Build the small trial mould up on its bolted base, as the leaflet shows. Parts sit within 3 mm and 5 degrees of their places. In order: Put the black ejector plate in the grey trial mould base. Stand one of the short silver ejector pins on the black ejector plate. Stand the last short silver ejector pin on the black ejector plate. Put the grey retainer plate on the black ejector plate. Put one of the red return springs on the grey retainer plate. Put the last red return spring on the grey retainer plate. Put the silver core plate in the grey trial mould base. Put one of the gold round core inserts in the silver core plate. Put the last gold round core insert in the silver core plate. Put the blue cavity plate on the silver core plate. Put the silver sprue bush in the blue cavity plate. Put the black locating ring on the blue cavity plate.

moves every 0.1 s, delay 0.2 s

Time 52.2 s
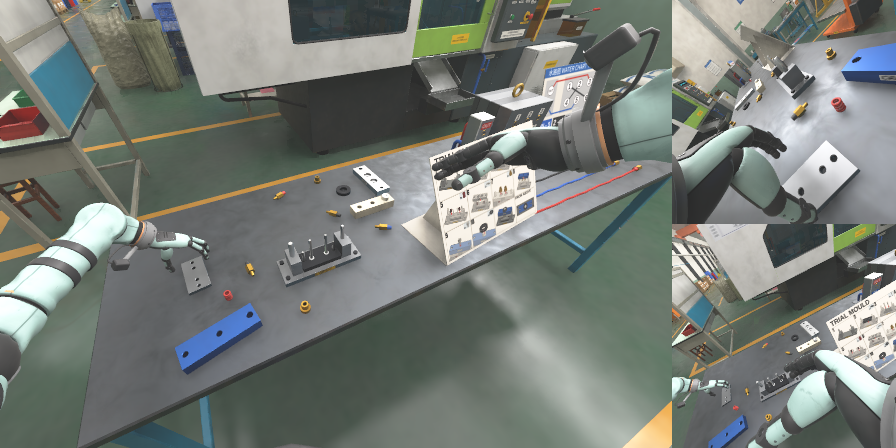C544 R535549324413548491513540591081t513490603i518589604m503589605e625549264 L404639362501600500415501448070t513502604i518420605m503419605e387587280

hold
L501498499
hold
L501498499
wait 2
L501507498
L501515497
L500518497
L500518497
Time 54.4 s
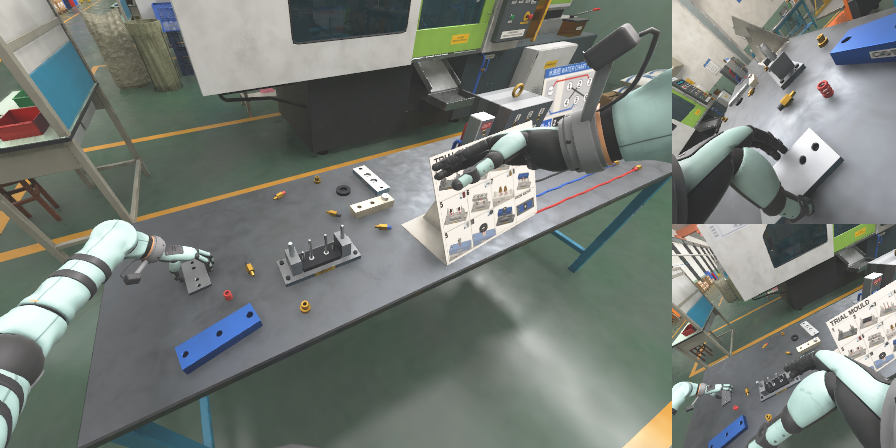C544 R535549324413548491513540591081t513490603i518589604m503589605e625549264 L404650362501600500415501448059t513495604i518425605m503423605e390592281

Li500505500m500505500
Li500501500m500505500
Lm500505500
Lt500485500i500508500m500503500
Lt502471496i499517498m500507499
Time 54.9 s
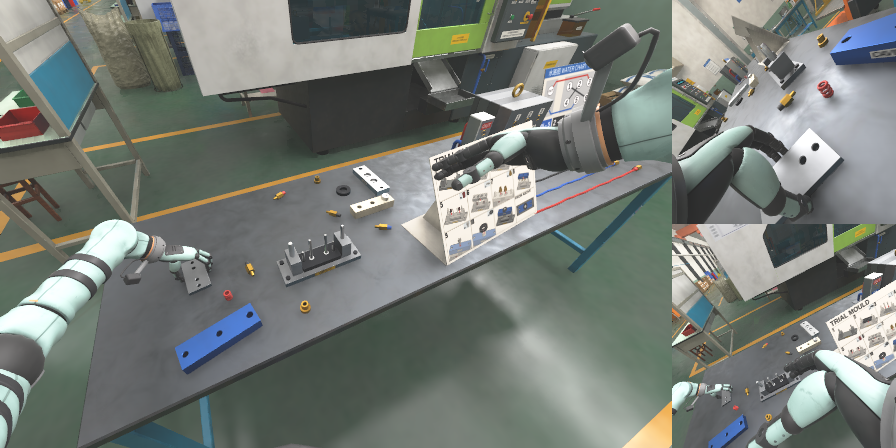C544 R535549324413548491513540591081t513490603i518589604m503589605e625549264 L404650362501600501415501448054t513495604i518429605m503429605e390592281

Lt503461491i499524496m501511498
Lt503463491m501512498
Lt503463490i499525495m501513497
L501498499
L501490499500499500500
L503479500500497500500
L514466502501493500500
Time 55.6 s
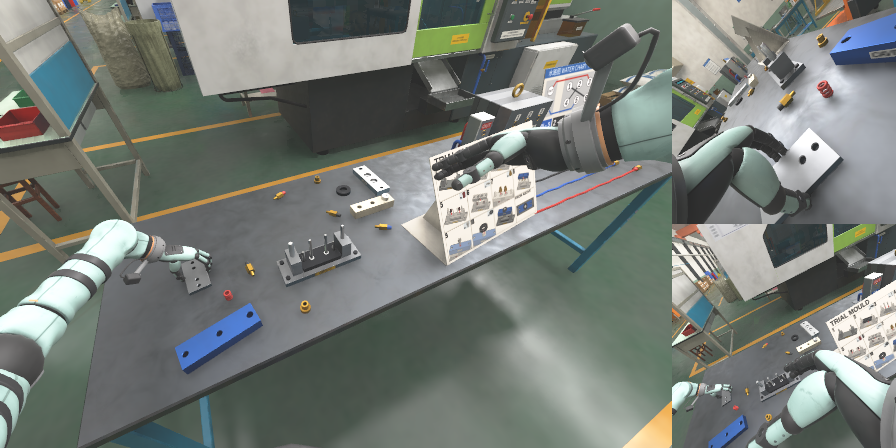C544 R535549324413548491513540591081t513490603i518589604m503589605e625549264 L404650361501600500415501448050t513492605i517430605m504429605e390592280

L526459502501487500500
L534463502500483500500
L539470503500482500500
L539476504500482499500
L537479504501482499500
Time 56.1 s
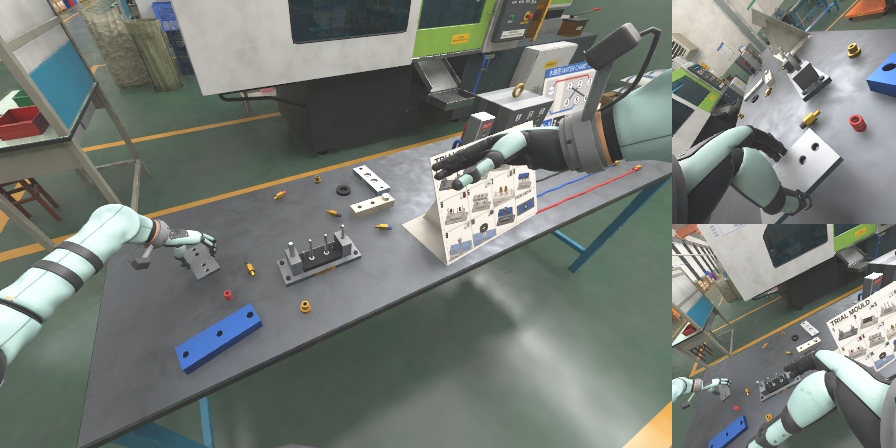C544 R535549324413548491513540591081t513490603i518589604m503589605e625549264 L416634363500600500428500430050t513492605i517430605m504429605e384586277

L535482504501481499500
L534483503500481499500
L534484503500481499500
L534485503500481500500e519508517
L534486503500481500500e523509519
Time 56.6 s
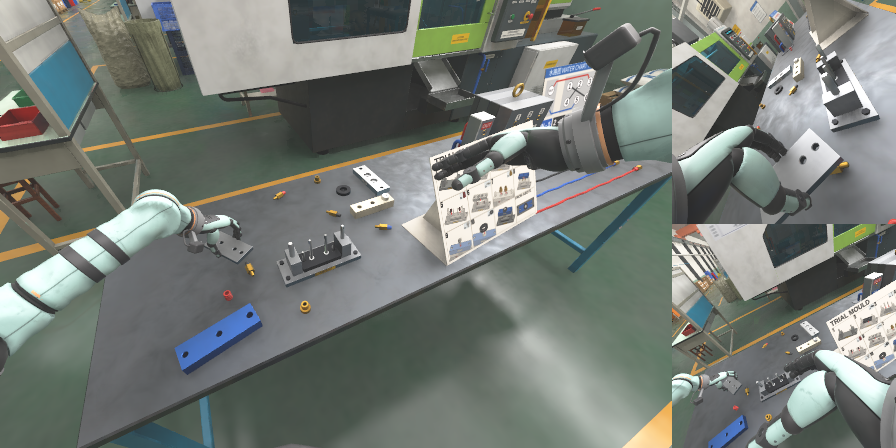C544 R535549324413548491513540591081t513490603i518589604m503589605e625549264 L436625365500600501457501410050t513492605i517430605m504429605e387584283

L534486503501481500500e525506521
L534487503501481500500
L535487503500482499500
L536487504500482499500
L537488504500481500500
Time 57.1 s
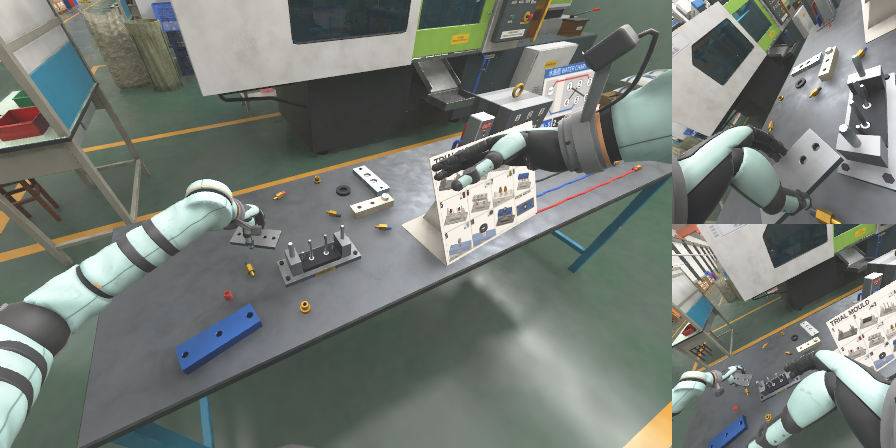C544 R535549324413548491513540591081t513490603i518589604m503589605e625549264 L454619368500600501492501400050t513492605i517430605m504429605e401588294

L540489504500481500500
L543491504501482500500
L546497504501482500500
L546505504500483500500
L532515502500488500500
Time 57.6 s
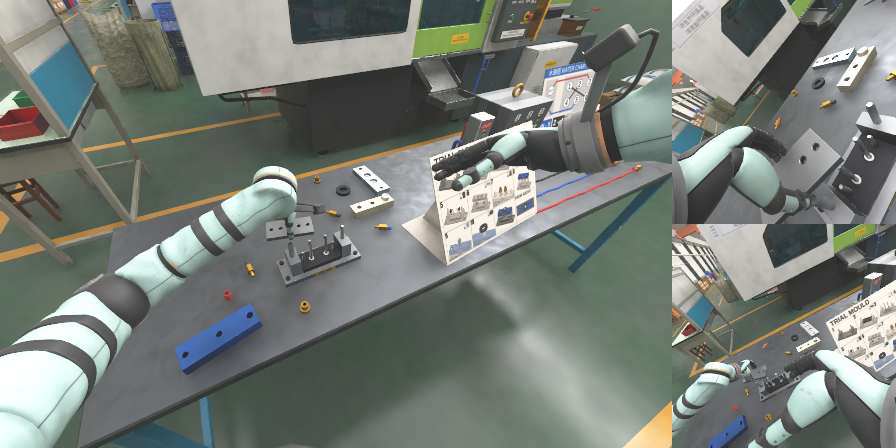C544 R535550324413548491513540591081t513490603i518589604m503589605e625549264 L476616371500600501527501404050t513492605i517430605m504429605e427589305

L514521500500493500500
L502514499
L498503498
L498498498
hold
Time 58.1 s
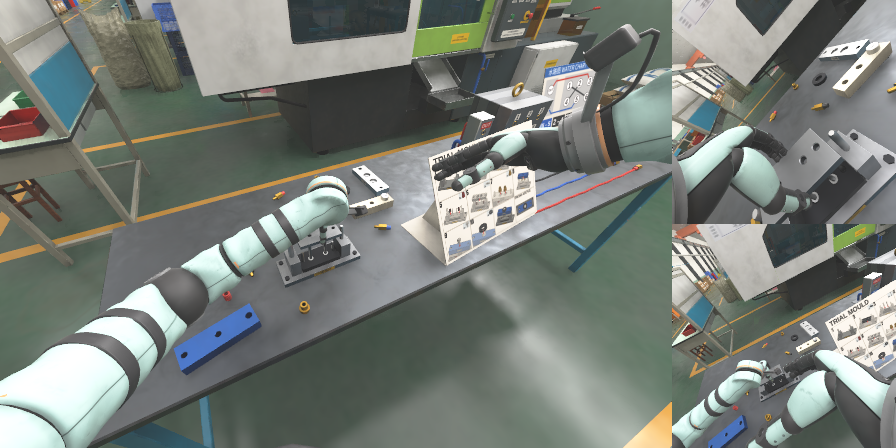C544 R535549324413548491513540591081t513490603i518589604m503589605e624549264 L487624372499600500542501409050t513492605i517430605m504429605e438591305

hold
L500497499
hold
L499497499501500499500
L498497499501501497500
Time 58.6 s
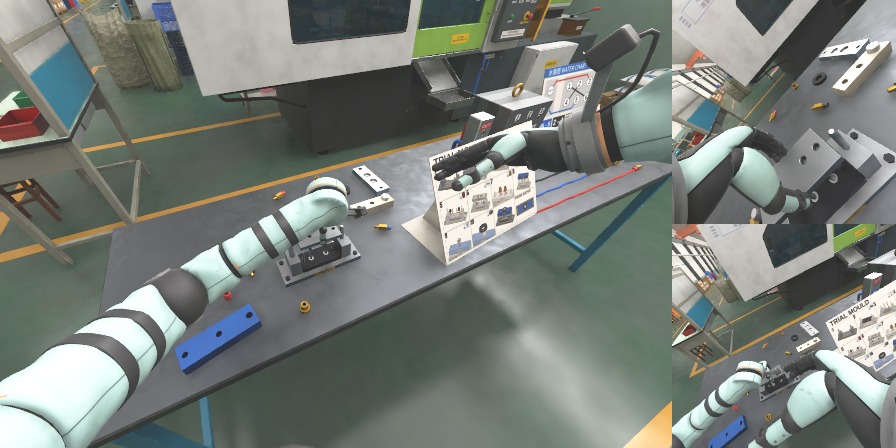C544 R535550324413548491513540591081t513490603i518589604m503589605e624549264 L488624372500600500542500409050t513492605i517430605m504429605e438591305

L498499499500501497500
L498502499
L499506499
L499508499t502464490i501525495m499513498
L499510498e498500500
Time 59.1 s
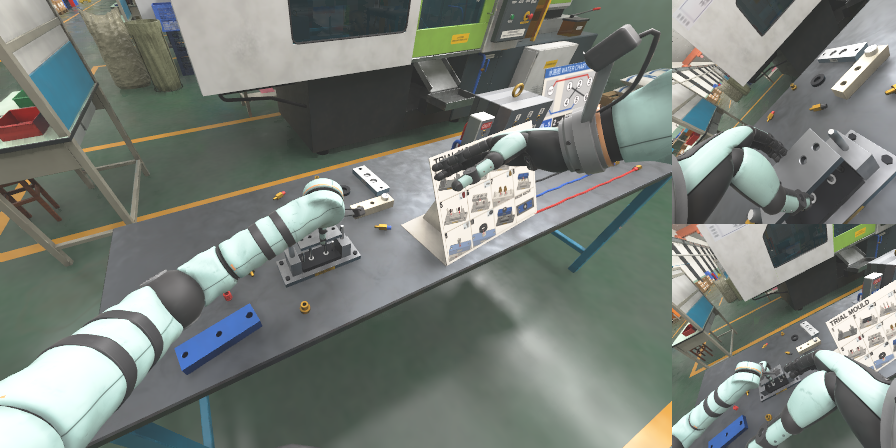C544 R535549324413548491513540591081t513490603i518589604m503589605e625549264 L487625372503600501541500409050t513492605i517430605m504429605e437592305

L499513498
L498511498
hold
hold
L500497499
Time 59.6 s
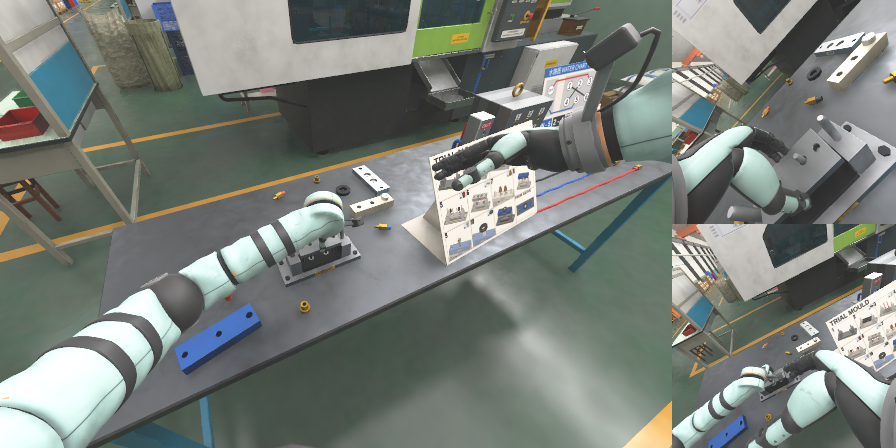C544 R535549324413548491513540591081t513490603i518589604m503589605e625549264 L487633372502600501541499409050t512492605i519430605m503429605e436593304

hold
hold
hold
hold
hold
L498496498
